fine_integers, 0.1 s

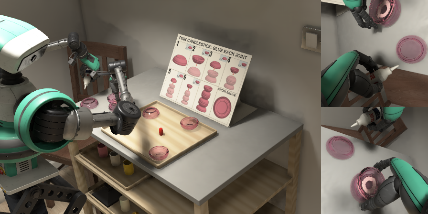R 543 152 893, 0 1 -100, 50 86 0, 94, tips 15 -6 124, 24 103 125, 6 103 126, -10 42 58, -22 41 52. L 525 343 943, -3 54 -84, -69 60 41, 26, tips 15 -24 124, 24 -65 125, 6 -64 125, -10 -43 56, -22 -42 51. Base. Camera -416 -1325 1821, 55 67 -50, 74 -67 -9
54311,15173,89309,-8162,-30287,-73,9407,1512,-626,12422,2405,10306,12520,603,10257,12558,-991,4191,5766,-2187,4129,5195,52539,34338,94261,-10693,26401,7980,2573,1471,-2373,12427,2369,-6478,12536,646,-6416,12503,-994,-4252,5587,-2178,-4201,5075,0,0,0

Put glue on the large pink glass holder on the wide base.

54289,15162,90377,-8159,-30288,-78,9600,1513,-1214,12344,2395,10481,12484,598,10577,12530,-991,3986,6314,-2079,3937,5728,52532,34335,94279,-10694,26398,7981,1066,1647,-4368,11927,2272,-5483,12241,595,-5511,12172,-1007,-4272,5574,-2139,-4202,5062,8,-1,1
